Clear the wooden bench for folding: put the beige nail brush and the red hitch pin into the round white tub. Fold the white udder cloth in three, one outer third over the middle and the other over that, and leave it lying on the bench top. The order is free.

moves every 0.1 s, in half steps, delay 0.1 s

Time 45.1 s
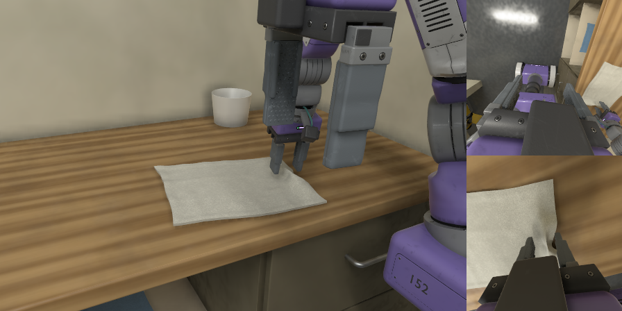C523 R532589443494598519595500531044e553473388 L516529327497600499464500593079e588477304

R502480503496500498500 L493520586499532508500
R502486506e495502491 L498522582501534507500
R502492509497500500500 L501522580501534507500
R500496513497500500503 L503526576501532507500
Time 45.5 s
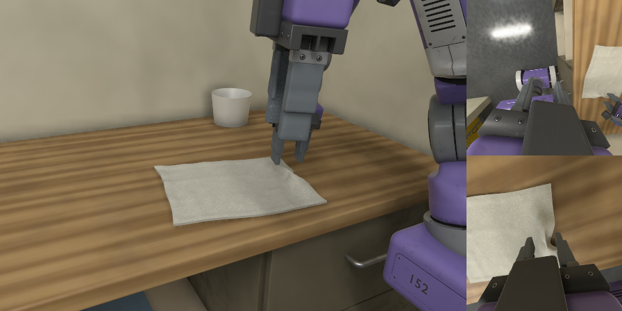C523 R532584444495598517595500531044e554473385 L515533346492600499488500599042e585478311

R499496516497500500500 L505530572501532507500
R498496517497500500494 L505534569501534507500
R498496520496500498500 L507536568501534507500
R497498522 L510536568502532506500
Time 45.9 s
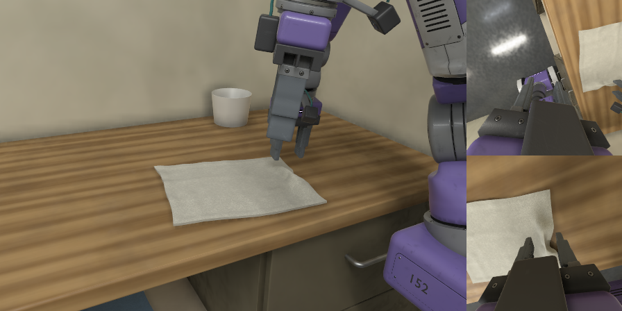C523 R532583447495599514595501531047e553473388 L516540362487599502513500599042e584480317

R497498525497500500504 L511538567502532506500
R495498526497500500500 L514540567503534508500
R494496528 L516544566503534508500
R494498528497500500500 L516546563504534505500
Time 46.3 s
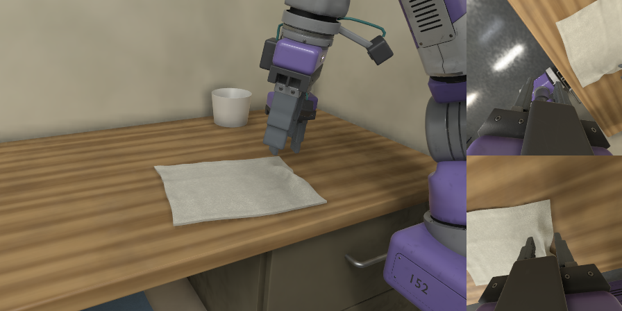C523 R531583452496599512595500531041e552474393 L518548377483598507538500593042e582482322

R495500526496500498500 L519548564504534505500
R495500526 L522548564504532505500
R497500525497500500500 L526548563504532505500
R497500522497500500500 L528548562505534504500
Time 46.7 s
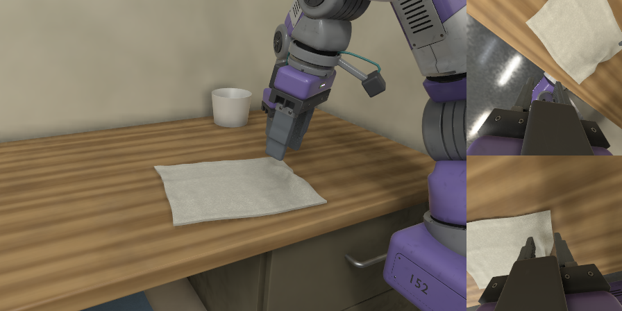C523 R530583458497599510595500531041e550475399 L522559391481597513560500580042e579485327

R496502521497500500500 L531550560505534504500
R496504518497500500500 L534548557505534504500
R498506517496500498500 L538550556502534503500
R498510517496500498500 L543554555504532502500
